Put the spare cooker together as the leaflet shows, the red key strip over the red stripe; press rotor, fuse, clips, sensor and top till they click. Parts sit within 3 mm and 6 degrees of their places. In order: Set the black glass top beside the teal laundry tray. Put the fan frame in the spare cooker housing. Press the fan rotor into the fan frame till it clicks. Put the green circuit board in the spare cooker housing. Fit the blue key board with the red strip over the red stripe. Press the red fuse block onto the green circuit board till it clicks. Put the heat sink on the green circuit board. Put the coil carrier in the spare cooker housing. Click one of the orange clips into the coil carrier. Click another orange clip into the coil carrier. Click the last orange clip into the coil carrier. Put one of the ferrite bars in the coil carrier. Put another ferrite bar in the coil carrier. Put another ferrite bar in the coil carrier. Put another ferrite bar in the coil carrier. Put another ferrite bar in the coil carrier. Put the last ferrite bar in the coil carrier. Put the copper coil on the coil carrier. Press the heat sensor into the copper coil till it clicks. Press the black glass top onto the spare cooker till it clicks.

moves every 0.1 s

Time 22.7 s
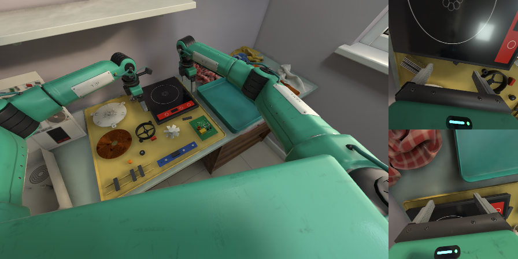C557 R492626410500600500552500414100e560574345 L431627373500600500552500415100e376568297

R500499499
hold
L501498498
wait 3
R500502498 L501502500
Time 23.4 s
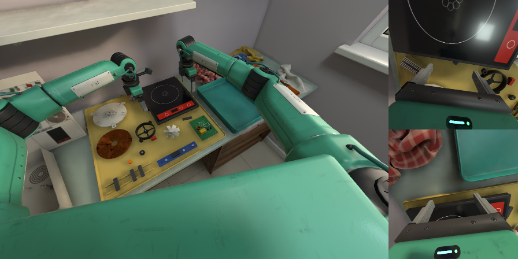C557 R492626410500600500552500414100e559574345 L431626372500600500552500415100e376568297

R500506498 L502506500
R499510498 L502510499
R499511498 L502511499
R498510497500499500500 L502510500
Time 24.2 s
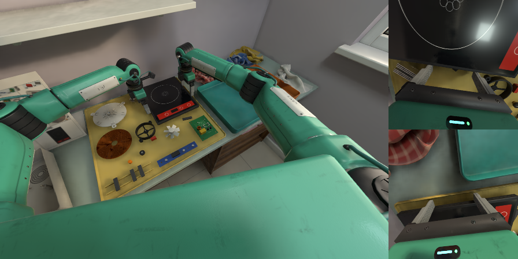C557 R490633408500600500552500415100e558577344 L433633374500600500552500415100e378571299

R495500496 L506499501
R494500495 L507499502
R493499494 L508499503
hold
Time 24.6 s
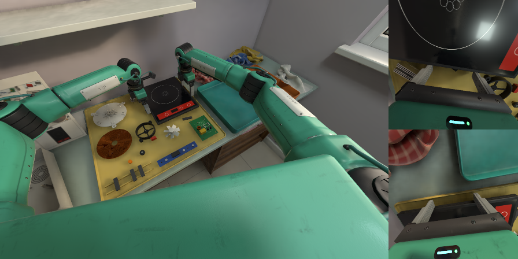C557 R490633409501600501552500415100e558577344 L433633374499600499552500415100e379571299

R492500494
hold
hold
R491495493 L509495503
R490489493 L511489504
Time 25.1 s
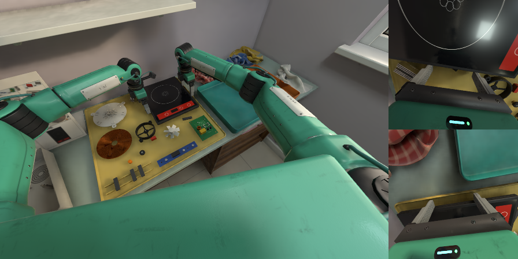C557 R490633408502600501552500415100e558577344 L433633374498600499552500415100e379571300

R490480492 L511479503
R491473490 L512472501
R495475487 L517474498
R501482483499500503500 L522480495
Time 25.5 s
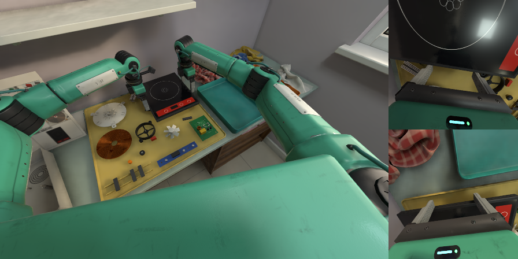C557 R492625407503600501552500414100e561573345 L434625373498600498552500414100e379567300

R510491477498501503500 L530488491502501498500
R518495471498502503500 L537493486502502497500
R525497465498503503500 L543495482502503497500
R529497461498503503500 L547495479502504497500
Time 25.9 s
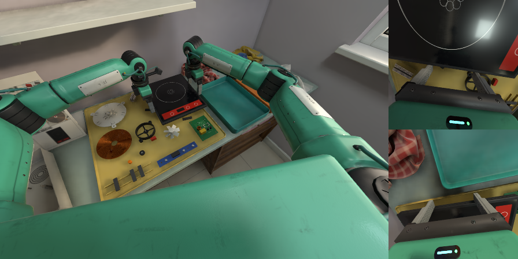C557 R503623398502600501549500413100e578576343 L445623366498600499549500413100e380567301

R532497461498503503500 L550495479502504497500
R533497463498503503500 L552495481502504497500
R535497468498503503500 L554496486501504497500
R537497473498504503500 L556497491501504497500
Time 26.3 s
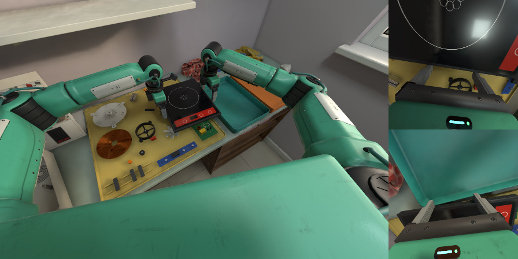C557 R523623386502600501543500410100e600578336 L462623358497600499543500410100e387568306

R538497481498503503500 L557497499502504496500
R538498487499503503500 L558497505502504496500
R538498494499503503500 L558496511502504496500
R537498499498503503500 L557496515502503496500
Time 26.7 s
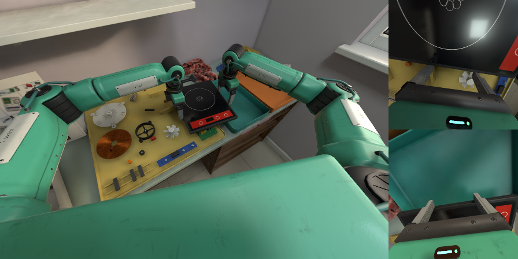C557 R544623383502600501537500407100e617577327 L482623359497600499537500407100e402569314

R536497503498503503500 L556496518501503496500
R535497504499503503500 L556496519502503496500
R535497504499503503500 L556495518502503496500
R534497504499503503500 L555495518502503496500
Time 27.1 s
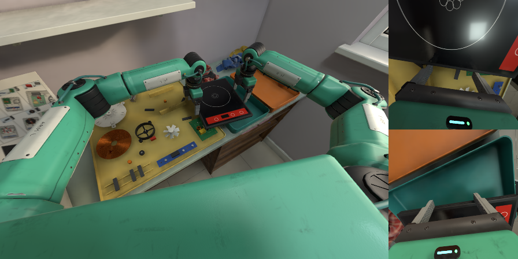C557 R565623387502600501531500405100e628575319 L502623366497600498531499405100e423568319

R530496504499502503500 L551495516502503496500
R524497503500502503500 L545495514502502496500
R516497502 L538496511502501496500
R509498501500500503500 L531497508502501496500
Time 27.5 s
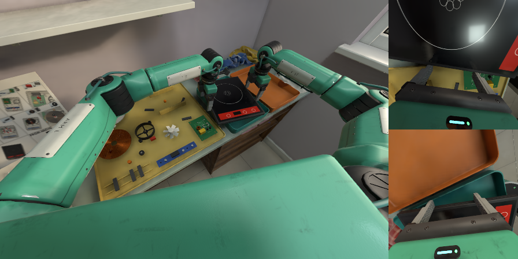C557 R581624390502600501527500404100e633573313 L516623373497600498527499404100e441567321

R501502500 L524501505
R496506499 L519504502
R491506498 L515505500
R488505497 L512504499
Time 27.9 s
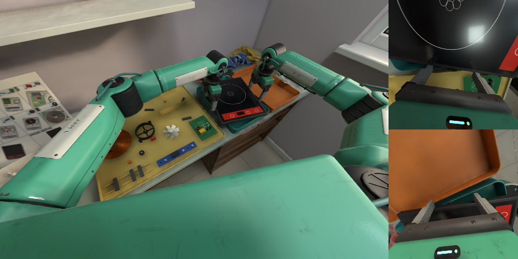C557 R585626392502600501526500403100e634574312 L521626374497600499526500403100e446568320

R487503496 L510502499
R487501496499499503500 L510500499
R487501496 L510500499
L510501499
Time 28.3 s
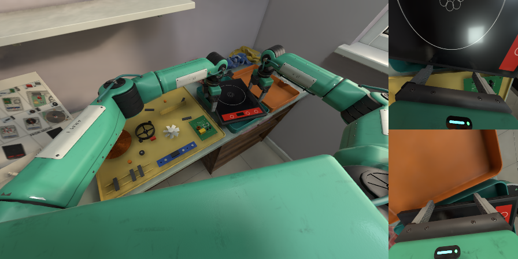C557 R586628392502600501526500403100e634574312 L521628375498600499526500403100e447568321

R487502496
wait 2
R490501498 L506501498
R494501498 L503500497
R497500499 L500499497
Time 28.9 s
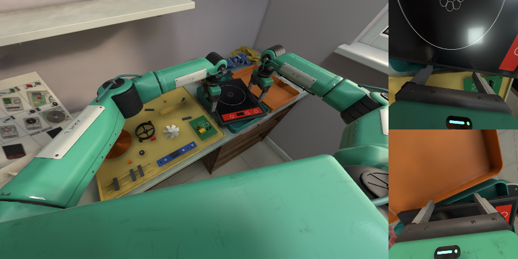C557 R586628392501600501526500403100e634574313 L521628375498600499526500403100e446569321

R500499499 L498498497
R501495500 L496494497
R503490500 L493490495501499500506
R503486499 L482488490
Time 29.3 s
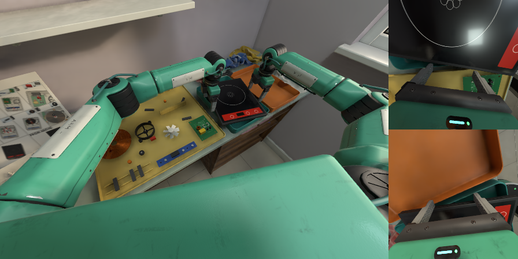C557 R586627392500600500527500404100e634574312 L520626374500600500527500404100e442568321

R503485499 L469490484
R502487499 L455493479
R501491499 L447496476
L443497474499499500500
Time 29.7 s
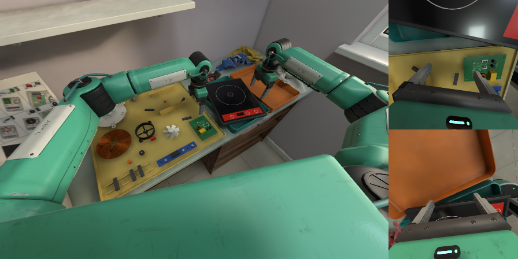C557 R588622392500600500527500404100e635572312 L503623366500600501527501404106e421567319

R500497499 L443498472
L444499472499499500500
L445500473
L444500473499499500500
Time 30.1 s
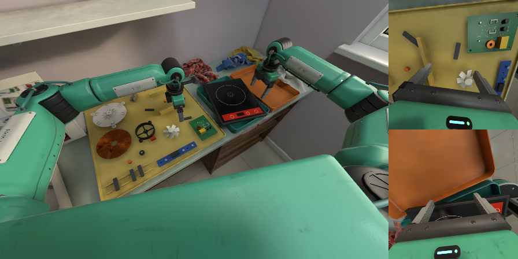C557 R588621392500600500527500404100e635572312 L479623354500600501529501404106e395568311

L444499473
L445499473
L447500474499499500500
L452503477
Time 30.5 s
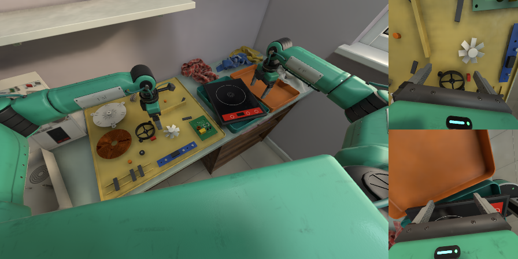C557 R588621392500600500527500404100e636572312 L456623343501600500530500405106e374568297

L459506480
L468511485
L477515489
L488515494
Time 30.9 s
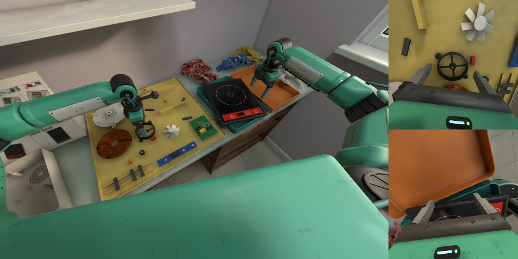C557 R588621393500600500527500404100e636572312 L442627336501600500530500405106e363569286

L496512498
L499507499
hold
hold
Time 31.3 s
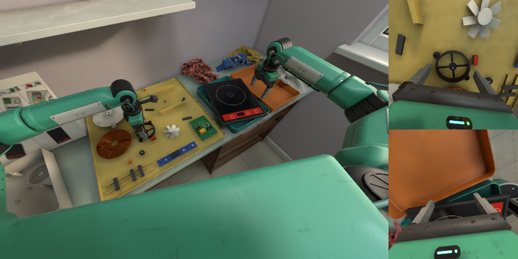C557 R588621392500600500527500404100e636572312 L440631336500600500530500405106e363571285

R499499499
hold
hold
hold
R499498498 L499499499
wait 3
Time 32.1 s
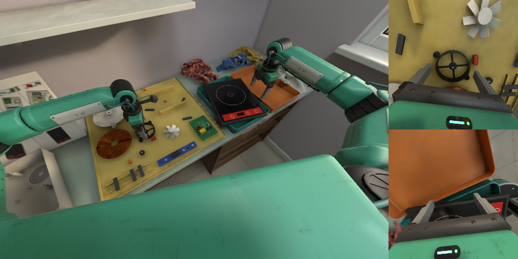C557 R588621392500600500527500404100e636572312 L440631336500600500530500405106e363571285

L499503499500499500500
L498508499
L499511499
L499511499
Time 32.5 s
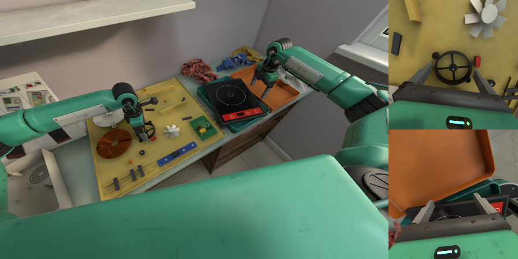C557 R588621392500600500527500404100e636572312 L440635336500600500531499405106e363572284

L500508499
L500504499
L500501499
L499500499
